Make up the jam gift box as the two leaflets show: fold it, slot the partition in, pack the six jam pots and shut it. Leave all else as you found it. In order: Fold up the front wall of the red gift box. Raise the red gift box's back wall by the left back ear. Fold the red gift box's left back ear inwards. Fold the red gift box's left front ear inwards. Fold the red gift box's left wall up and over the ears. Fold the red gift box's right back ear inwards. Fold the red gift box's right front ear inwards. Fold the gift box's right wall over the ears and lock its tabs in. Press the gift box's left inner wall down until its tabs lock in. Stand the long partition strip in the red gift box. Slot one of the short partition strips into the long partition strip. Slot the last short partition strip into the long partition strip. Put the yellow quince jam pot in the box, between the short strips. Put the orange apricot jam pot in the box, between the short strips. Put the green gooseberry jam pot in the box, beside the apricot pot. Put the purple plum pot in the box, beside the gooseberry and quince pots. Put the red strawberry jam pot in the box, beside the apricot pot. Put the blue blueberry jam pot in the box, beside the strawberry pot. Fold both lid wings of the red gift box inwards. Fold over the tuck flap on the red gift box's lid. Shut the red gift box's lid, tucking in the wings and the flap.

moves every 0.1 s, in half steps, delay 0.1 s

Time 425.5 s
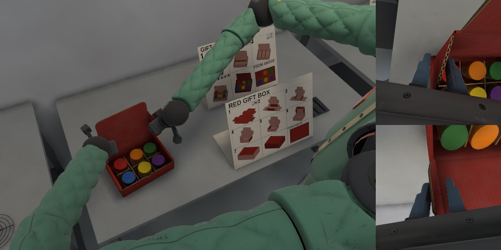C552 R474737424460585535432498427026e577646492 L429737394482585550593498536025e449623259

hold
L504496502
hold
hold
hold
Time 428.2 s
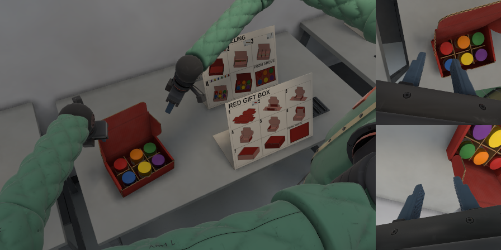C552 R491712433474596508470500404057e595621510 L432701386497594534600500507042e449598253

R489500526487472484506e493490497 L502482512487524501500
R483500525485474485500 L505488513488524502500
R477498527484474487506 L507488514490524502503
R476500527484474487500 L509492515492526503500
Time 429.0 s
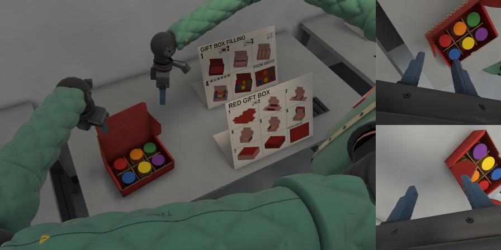C552 R482713445500598481508481402081e591621507 L433696393504598519595501470045e446594266

R476502527486474487506 L512490518494526504505
R477502523487474486500 L515492521494524504500
R475504518485474485507 L517492522492526503503
R466510507482476490500 L518494523492526503500
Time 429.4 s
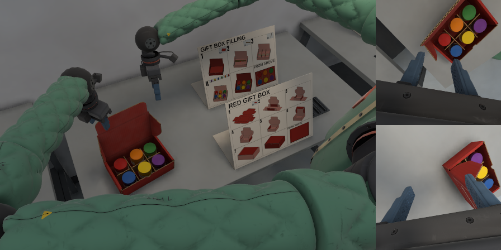C552 R475714450515595472525469408094e582626502 L436695397505599513588502452050e445593273

R452518499481478494506 L518494525494526504500
R439526485482480497500 L518496525494526504500e496500561
R430534470484484497504e403550411 L519496528492526503500
R426538464486486498500 L520498530492526503500
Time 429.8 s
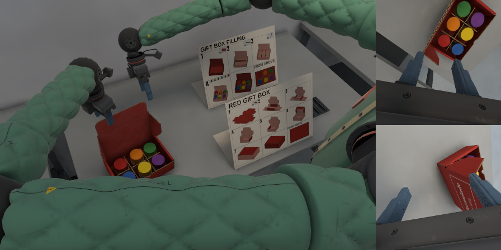C552 R463719448525589462537454419104e568634489 L439695402505600507576501436048e444591282

R427538467487488501504 L520498530492524503500
R439542465489490500500 L523506532491522501504
R451532468491492501500 L523506534491518501500
R458526471493492501500 L522510531493516501500
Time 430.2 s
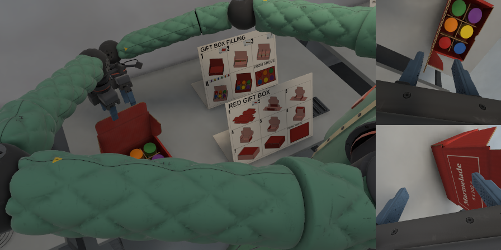C552 R448728441530584455543446428108e552642471 L442696409504600500564497423050e444590294

R468522478496494500503 L520508526496514500497
R477514482497496501500 L516506520496510500500
R487508486497498501500 L510502513497506501500
L508500506
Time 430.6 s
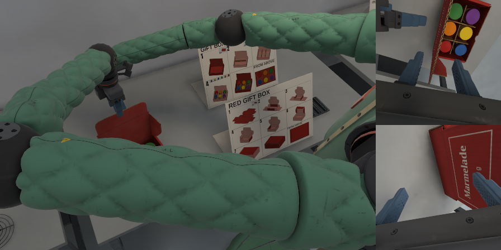C552 R441732437532582453546443432110e545646459 L445699414504600495557494418049e444592300

L506498502
hold
hold
hold
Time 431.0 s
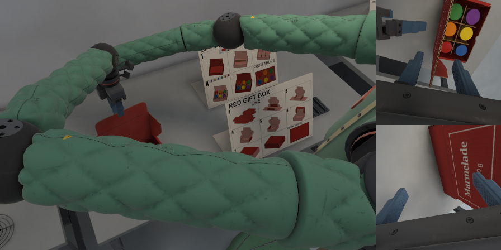C552 R440733436532582452546443432110e544646458 L446699415504600495556494418049e444592300

hold
L503516497498500499489
L503534497497500501477e500528526
L503542497
